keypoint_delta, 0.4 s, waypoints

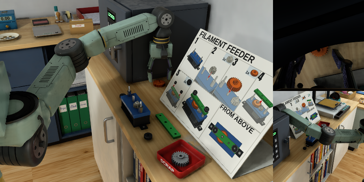R 95 503 996, 0 100 0, 100 0 9, 66. Base. Camera 1405, 0 50 87, 100 0 0

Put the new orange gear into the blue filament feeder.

R500521500500500502500500499 B500500500
